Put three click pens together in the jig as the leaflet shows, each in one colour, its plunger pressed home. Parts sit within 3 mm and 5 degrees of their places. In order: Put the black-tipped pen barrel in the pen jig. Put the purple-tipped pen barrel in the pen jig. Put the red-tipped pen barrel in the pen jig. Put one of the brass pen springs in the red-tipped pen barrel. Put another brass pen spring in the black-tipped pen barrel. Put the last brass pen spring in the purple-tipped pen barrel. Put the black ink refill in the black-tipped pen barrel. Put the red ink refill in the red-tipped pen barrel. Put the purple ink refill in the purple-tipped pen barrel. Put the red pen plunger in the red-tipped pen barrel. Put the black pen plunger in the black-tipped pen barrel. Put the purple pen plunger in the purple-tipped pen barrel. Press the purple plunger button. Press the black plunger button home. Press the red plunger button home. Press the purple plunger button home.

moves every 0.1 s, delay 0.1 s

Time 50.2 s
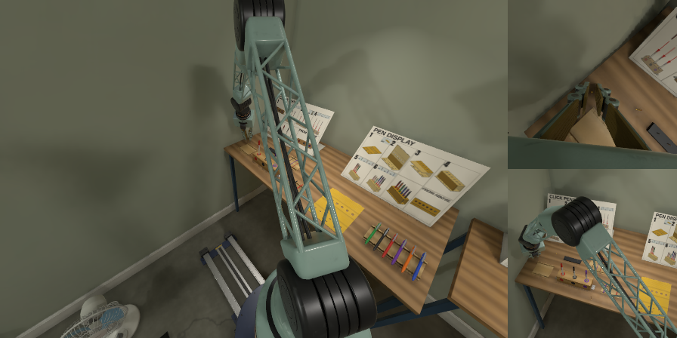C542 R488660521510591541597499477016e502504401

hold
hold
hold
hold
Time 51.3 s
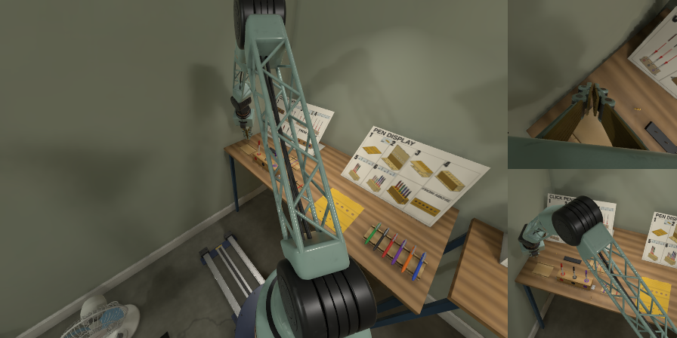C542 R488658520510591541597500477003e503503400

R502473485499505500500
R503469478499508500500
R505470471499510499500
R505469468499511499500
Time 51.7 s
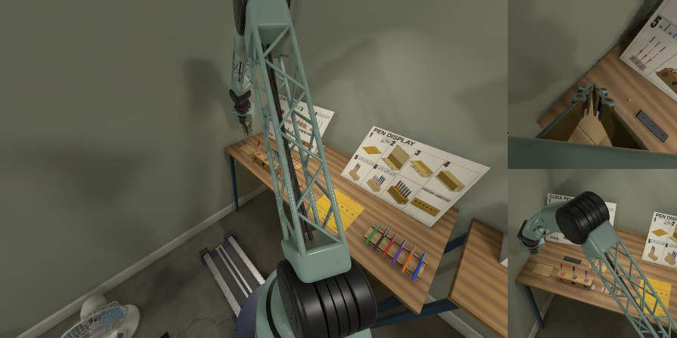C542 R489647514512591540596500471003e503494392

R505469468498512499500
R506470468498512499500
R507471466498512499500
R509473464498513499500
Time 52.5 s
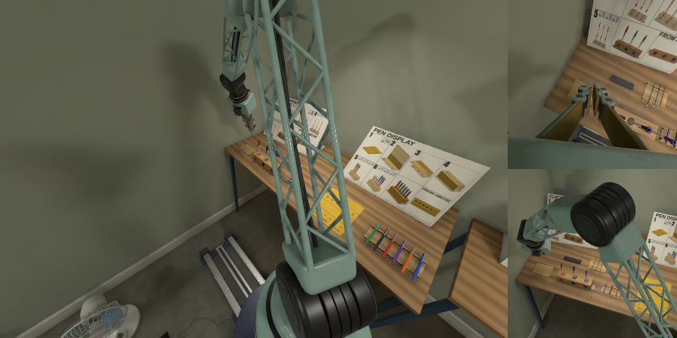C542 R497623486525590535580501440003e504472368

R517492461498516499500
R516495465498514499500
R514499472498512499500
R511504481498508499500
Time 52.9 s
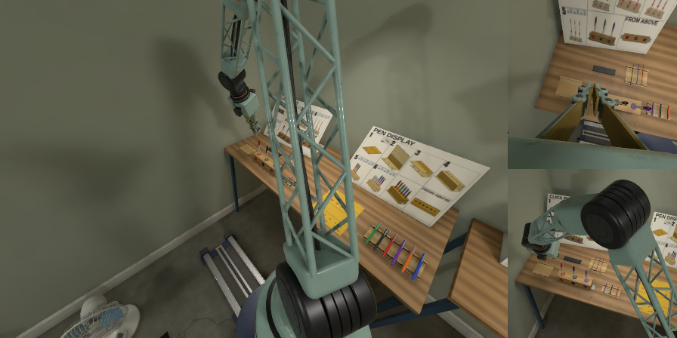C542 R504619470531590529566501425003e505466359

R508506488498504500500
R505507493498502500500
R503505497
R501503499
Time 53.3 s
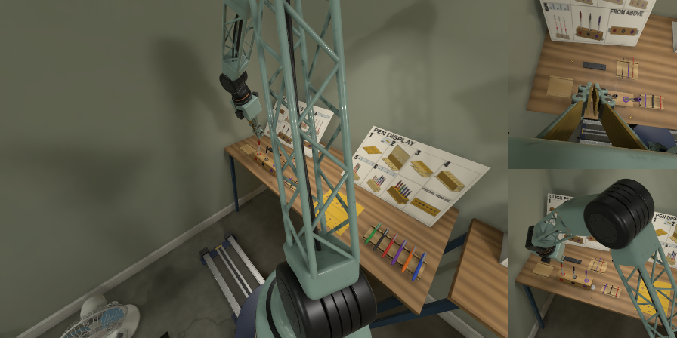C542 R507621464533591525560500420003e506465358

hold
hold
hold
R500501501
R500502501
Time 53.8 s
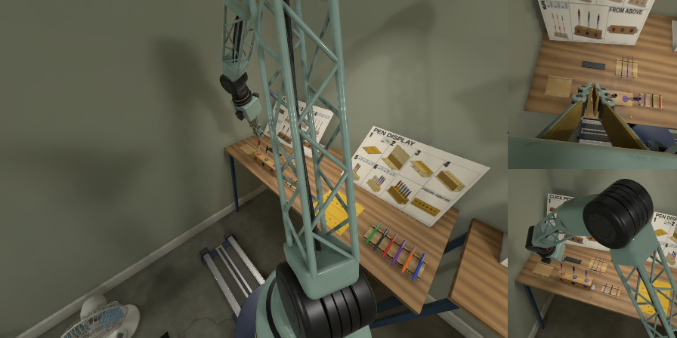C542 R508622464534591524560499420003e506466359

R500502501
hold
hold
R500501500
R500503500
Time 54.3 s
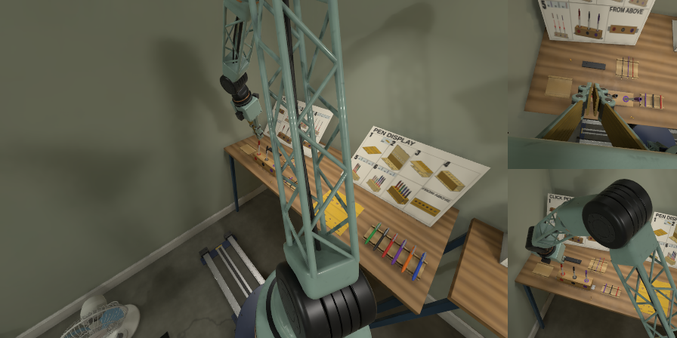C542 R508623464534591524560499420003e506466359

R500505500
R500506500
R500505500
R500503501
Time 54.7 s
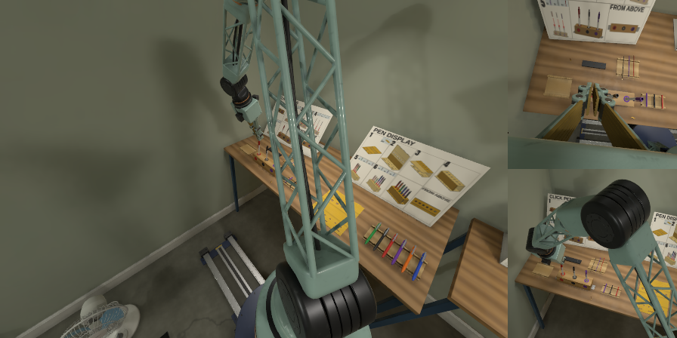C542 R508625464534591524560499420003e505467360

R500502500
R501501500
hold
hold
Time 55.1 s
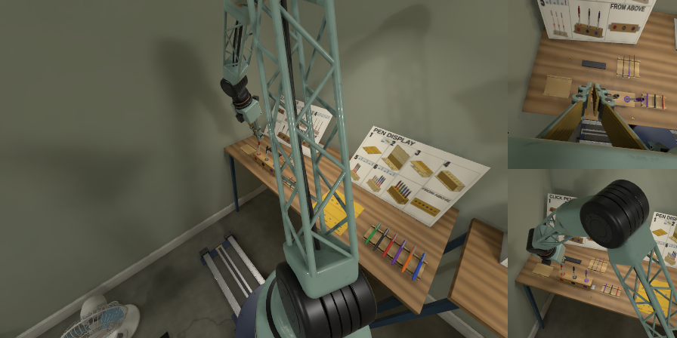C542 R508625464534591525560499420003e505467361

R499500500500500500514
R499500500500500500510
R500500500
hold
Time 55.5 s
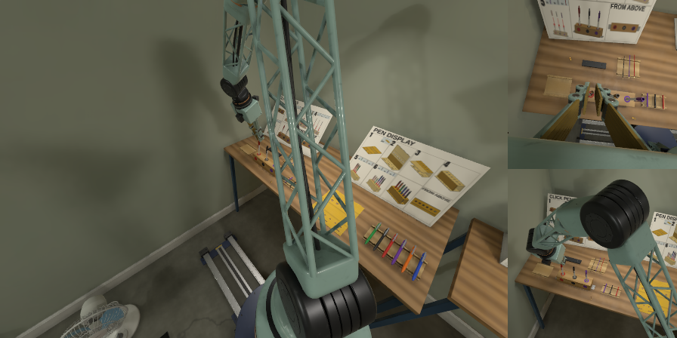C542 R508625464534591524560500420016e505467361

hold
hold
hold
R500498500
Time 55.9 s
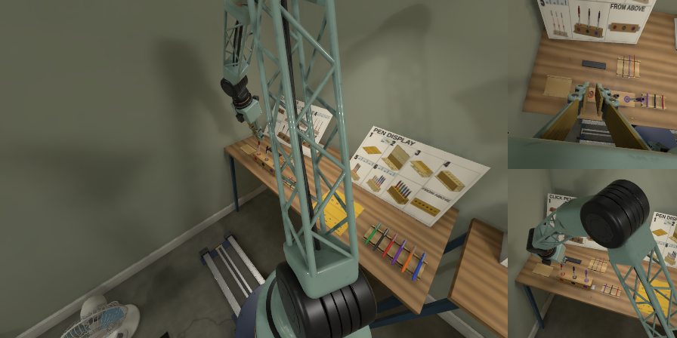C542 R508625464534591524560500420016e505467361

R500496501
R500494503
R500494508
R499494517
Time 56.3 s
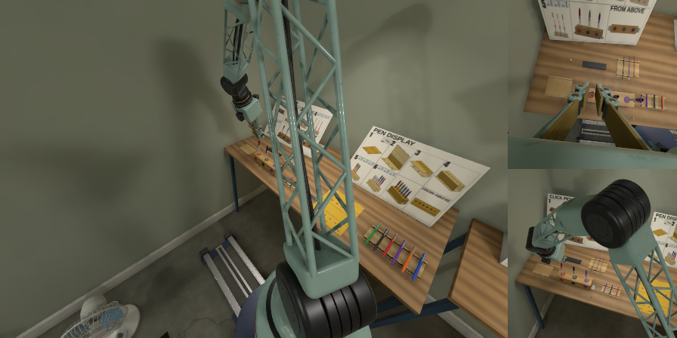C542 R508623465534591525560500420016e506467360

R499496526
R499500533
R500505537
R503512537
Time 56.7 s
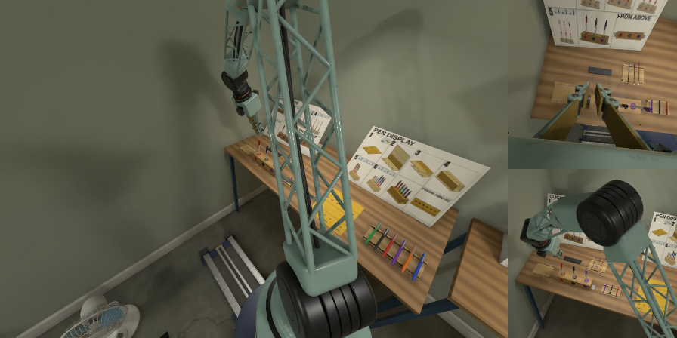C542 R507622477533591523560499420016e505470366

R506520535
R509527532
R510532531
R512534529
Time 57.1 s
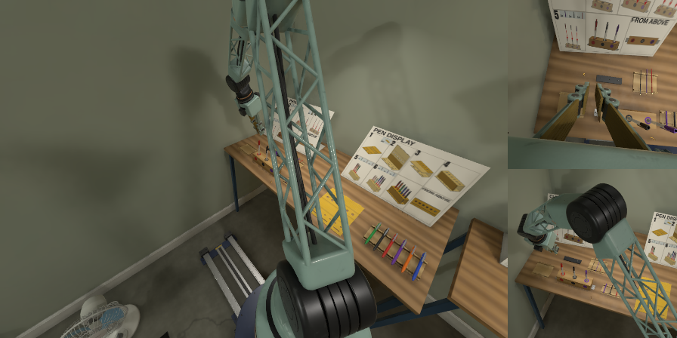C542 R510631491534591522559498419016e505480378

R513533527
R513532525
R511531523
R509527518
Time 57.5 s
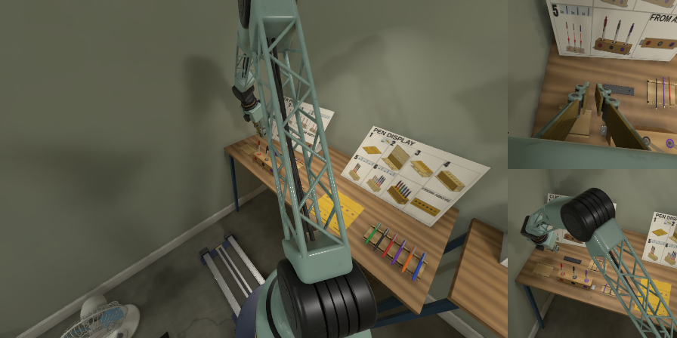C542 R515645502534591523559498419016e506492391

R507523513
R505519507
R504518504
R503514502
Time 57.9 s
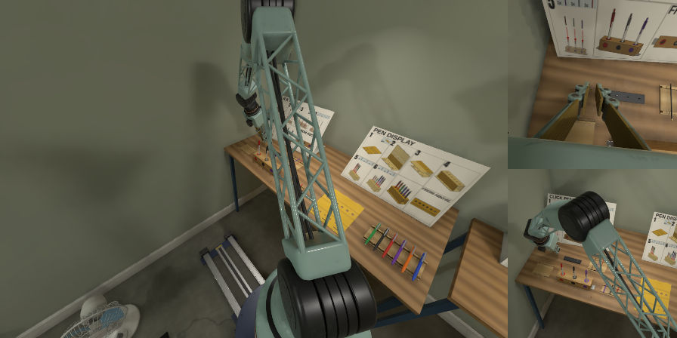C542 R518655507534591523559499420016e507500398

R503511502
R502508501
R501506501
hold
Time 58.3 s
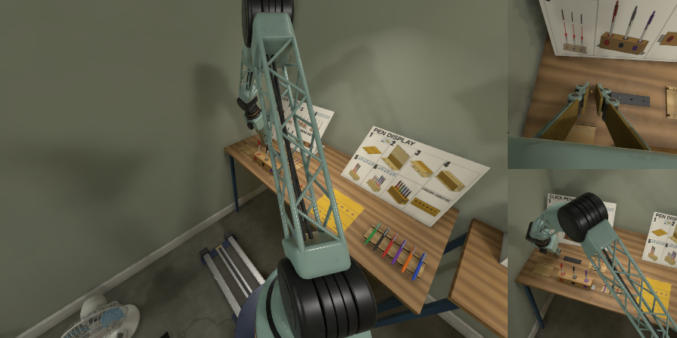C542 R519659508534591524560499420016e508502401

hold
hold
R500500500500500500484
hold
hold
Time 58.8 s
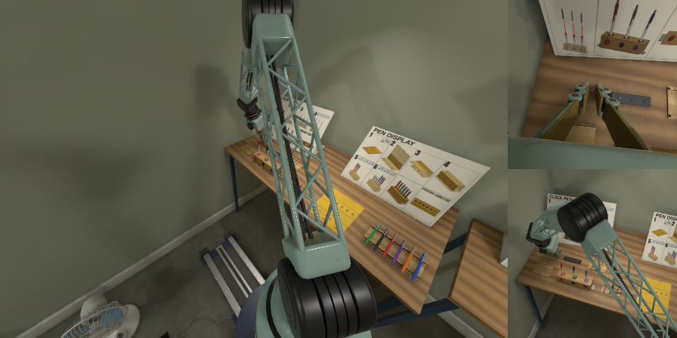C542 R519660508534591524560499420015e508503401

hold
hold
hold
hold
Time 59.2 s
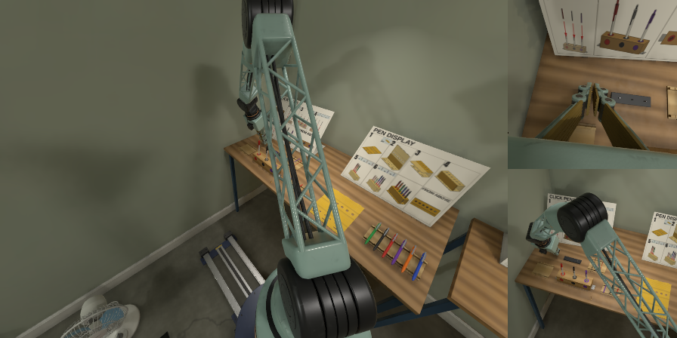C542 R519660508534591524560499420003e508503401

hold
R500497500
R500494500
R500487499
R500482497
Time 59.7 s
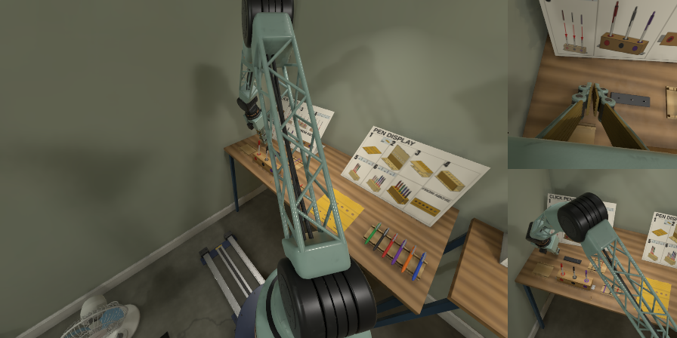C542 R519659508534591525560500420003e508502401

R501476492
R501473486
R501470478
R501469473
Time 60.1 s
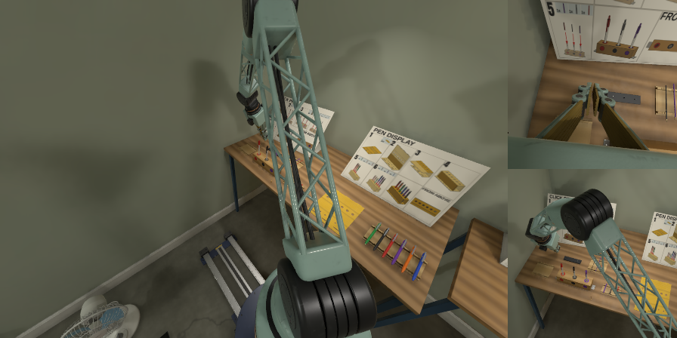C542 R519649505533591525560500420003e509495395

R501468469
R501468467
R501468466
R501470467
